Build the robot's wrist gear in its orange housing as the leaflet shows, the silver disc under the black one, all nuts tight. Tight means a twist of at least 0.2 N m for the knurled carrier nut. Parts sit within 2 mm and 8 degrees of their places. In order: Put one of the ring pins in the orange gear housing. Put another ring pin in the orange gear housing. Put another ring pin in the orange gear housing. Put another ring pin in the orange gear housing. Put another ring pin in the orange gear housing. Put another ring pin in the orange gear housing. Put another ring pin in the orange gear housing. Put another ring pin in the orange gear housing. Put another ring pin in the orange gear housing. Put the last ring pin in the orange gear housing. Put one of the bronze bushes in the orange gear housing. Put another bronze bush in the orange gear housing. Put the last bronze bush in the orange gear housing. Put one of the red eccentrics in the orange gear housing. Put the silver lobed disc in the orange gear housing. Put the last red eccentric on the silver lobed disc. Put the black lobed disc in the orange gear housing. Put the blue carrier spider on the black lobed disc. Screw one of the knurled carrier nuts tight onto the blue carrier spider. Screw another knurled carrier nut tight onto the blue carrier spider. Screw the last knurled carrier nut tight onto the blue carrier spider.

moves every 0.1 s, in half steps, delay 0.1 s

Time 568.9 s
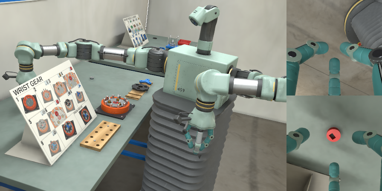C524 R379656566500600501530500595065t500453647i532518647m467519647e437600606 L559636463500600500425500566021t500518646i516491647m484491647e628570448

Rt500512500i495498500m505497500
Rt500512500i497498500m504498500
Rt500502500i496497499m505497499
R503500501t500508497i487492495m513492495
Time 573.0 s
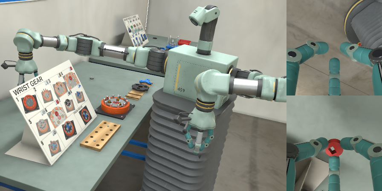C524 R379643566500600500521500598022t500481646i516509646m483510646e437594605 L559636463500600500425500566021t500518646i516491647m484491647e628570448

B497502493
B491505480
B483510464
R508492507 B477514450
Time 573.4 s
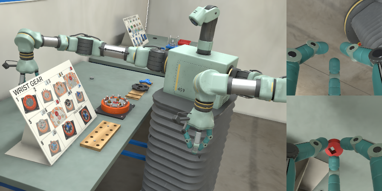C524 R379644570500600500523500597022t500481646i516509646m483510646e439594609 L558636464500600500426500567021t500518646i516491647m484491647e627570448

B472518438
B469520429
B466522424
B466522422
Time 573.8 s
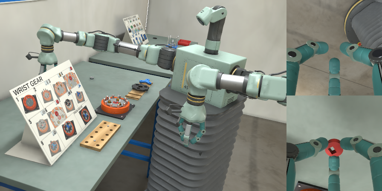C524 R394643609500600500539500592022t500481646i516509646m483510646e459594637 L553636475500600500438500579021t500518646i516491647m484491647e618570447

B466522423
B468521427
B471518435
B476515445
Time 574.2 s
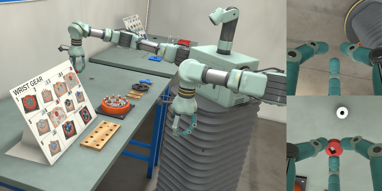C524 R421643654500600500557500582022t500481646i516509646m483510646e490594667 L547636489500600500457500590021t500518646i516491647m484491647e605570448

B482511459
B488507474
hold
hold
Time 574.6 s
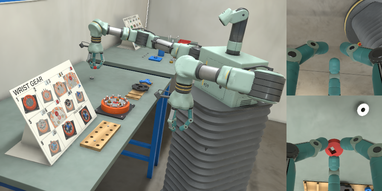C524 R441643677500600500567500574022t500481646i516509646m483510646e511594681 L546636497500600500468500595021t500518646i516491647m484491647e597570450

hold
hold
hold
hold
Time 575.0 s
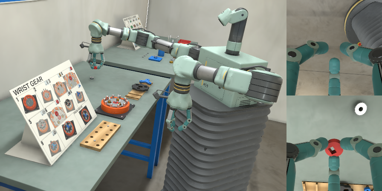C524 R441643677500600500567500574022t500481646i516509646m483510646e512594682 L545636497500600500468500595021t500518646i516491647m484491647e597570450

hold
hold
hold
R516498471500478500500
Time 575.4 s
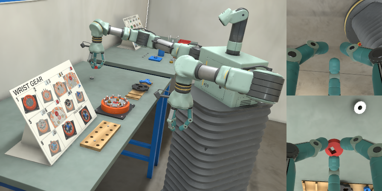C524 R442643677500600500567500574022t500481646i516509646m483510646e512594682 L546636497500600500468500595021t500518646i516491647m484491647e597570450

R530496442500452500500
R546496410500424500500
R553496393500410500500
R556498382500402500500
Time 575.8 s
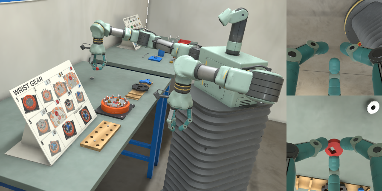C524 R445643670500600500549500587022t500481646i516509646m483510646e514594684 L546636497500600500468500595021t500518646i516491647m484491647e597570450

R557498379499398498500
R557498379499398498500
R557498379499398498500
R557498379499398498500
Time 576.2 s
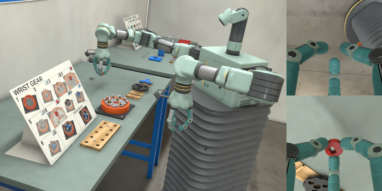C524 R454643649500600501491499600022t500481646i516509646m483510646e515595685 L546636497500600500468500595021t500518646i516491647m484491647e597570450

R557498379499398498500
R558498381499398498500
R558500381500400500500
R557500379498400501500
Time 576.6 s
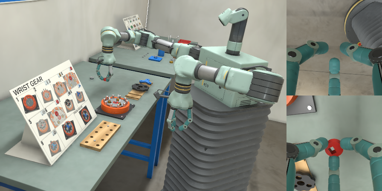C524 R464644629500600501435500576022t500481646i516509646m483510646e511594680 L546636497500600500468500595021t500518646i516491647m484491647e597570450

R557500379497400499500
R557502379499398498500
R557508384499402498500
R550522399500416500500i487491493
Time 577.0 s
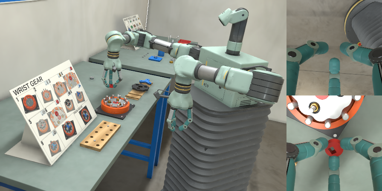C524 R473644608500600500403500525022t500481646i516509646m483510646e504592671 L546636497500600500468500595021t500518646i516491647m484491647e597570450

R540534419500434500500
R527544449500460500500
R516546471
R509532491
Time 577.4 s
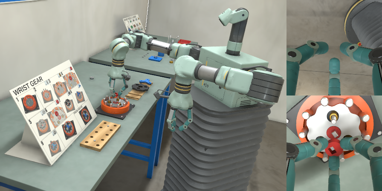C524 R480650592500600501402500482022t500481646i516509646m483510646e499593660 L546636497500600500468500595021t500518646i516491647m484491647e597570450

R504516498
hold
hold
hold
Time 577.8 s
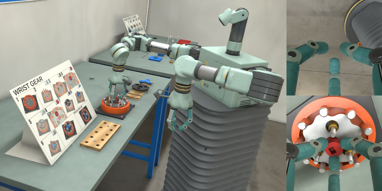C524 R481654591500600500402500480022t500481646i516509646m483510646e499595659 L546636497500600500468500595021t500518646i516491647m484491647e597570450

R502498499498500501500
R498502501498498501500
R498506501
R498508501500498500500
R500508500
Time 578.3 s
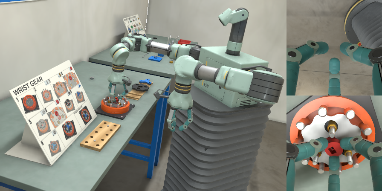C524 R481655591500600500402500479022t500481646i516509646m483510646e499596660 L546636497500600500468500595021t500518646i516491647m484491647e597570450

R502508499
R502510499
R502510499
R502508499
